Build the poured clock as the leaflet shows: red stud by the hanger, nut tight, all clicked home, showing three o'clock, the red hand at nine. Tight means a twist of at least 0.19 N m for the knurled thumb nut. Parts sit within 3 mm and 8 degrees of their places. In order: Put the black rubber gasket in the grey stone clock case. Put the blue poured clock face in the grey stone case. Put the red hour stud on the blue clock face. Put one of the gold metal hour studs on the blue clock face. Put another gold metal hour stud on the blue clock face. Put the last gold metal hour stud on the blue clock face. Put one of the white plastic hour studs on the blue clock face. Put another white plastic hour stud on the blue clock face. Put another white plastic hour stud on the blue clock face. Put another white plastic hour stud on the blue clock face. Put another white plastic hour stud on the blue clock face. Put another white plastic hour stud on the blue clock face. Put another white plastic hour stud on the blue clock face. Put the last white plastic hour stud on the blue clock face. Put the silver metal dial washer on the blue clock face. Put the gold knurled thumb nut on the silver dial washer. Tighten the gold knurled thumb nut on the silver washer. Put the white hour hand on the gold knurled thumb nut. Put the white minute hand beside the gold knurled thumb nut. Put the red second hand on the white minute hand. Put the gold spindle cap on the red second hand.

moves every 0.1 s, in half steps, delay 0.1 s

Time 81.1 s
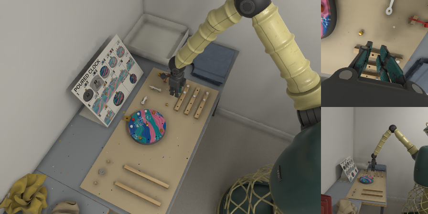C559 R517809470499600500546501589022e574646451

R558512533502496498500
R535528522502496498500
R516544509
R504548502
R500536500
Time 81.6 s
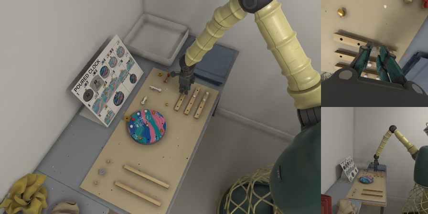C559 R526818475500600500543500590022e574650456

R500518498
R502506498
hold
hold
hold
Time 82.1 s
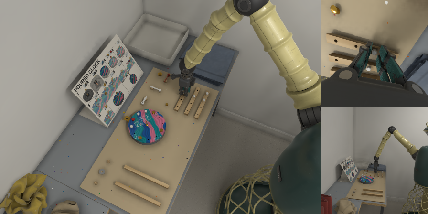C559 R526820475500600500543500590022e572652457

R500498498
hold
R498498496
hold
R500498498
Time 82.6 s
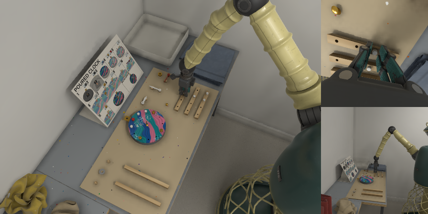C559 R526820475500600500543500590022e572652456

hold
hold
R500500500500500500478
hold
hold
hold
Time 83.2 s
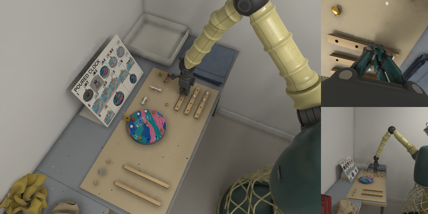C559 R526820475500600500543500590008e572652456

R500496498
R500484498
R500466498
R500438498e542460496
R500418498
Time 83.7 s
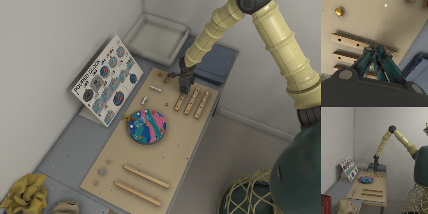C559 R526810475500600500543500590008e577647455

R492418492500502500500
R479430479
R458454460500504498500
R441474443500506498500
R429490432500508500500
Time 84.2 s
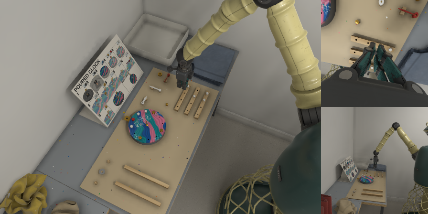C559 R516796465501600500546499589008e580638446

R424496428500508502500
R422500426500508502500
R422500426500508500500
R422500426500510500500
R424500424498510502500
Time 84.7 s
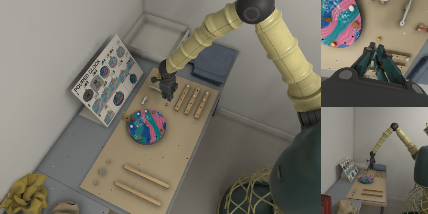C559 R497796448501600501553499585008e565641430

R424500424498508502500
R424500426500508502500e457522452
R422502426500508500500
R422500426500508502500
R424500426500508502500
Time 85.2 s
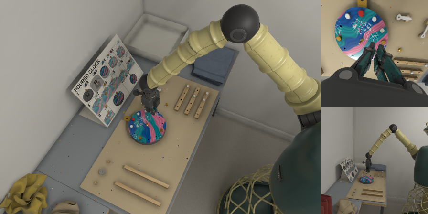C559 R474796425500600500560499580008e553647415

R424500428500508502500
R429500432500508500500
R439504441500506500500
R454518456500504502500
R472536470500504502500
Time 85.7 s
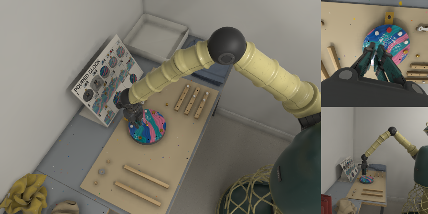C559 R458798411501600501564499577008e544656402

R485548485
R494552496
R500542500
R500526500
R502510500
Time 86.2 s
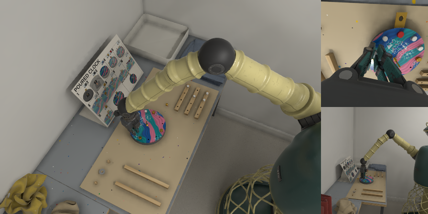C559 R456810409500600500565500576008e538664401

hold
hold
R500500500
hold
R500502500
R500502502
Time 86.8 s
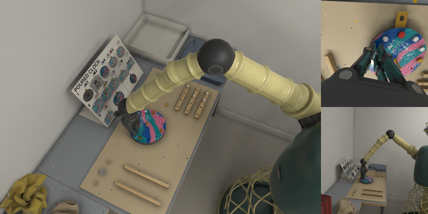C559 R456810409500600500565500576008e538664401

hold
hold
hold
R500506498
R500514498
R500520498
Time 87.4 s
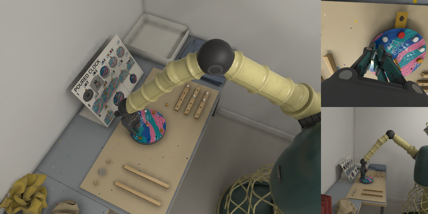C559 R456812409500600500565499576008e537665401

R500522500
R500518500
R500514500
hold
hold
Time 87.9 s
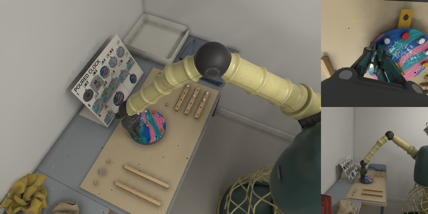C559 R456815409500600500565500576008e536667401

R500506500500500500515
R500506500500500500514
hold
hold
R500498500
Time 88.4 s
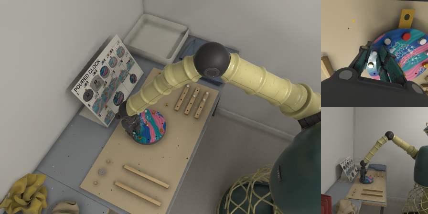C559 R456816409500600500565500576022e536668401

R500484500
R500466500
R502446500
R506438502
R521448515500498500500
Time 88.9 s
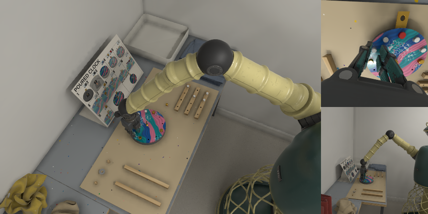C559 R457806409500600500565500576022e540661401

R542470530500496500500
R564488547500494500500
R579496558500492500500e539464554
R589498563500492498500
R593498565498492498500
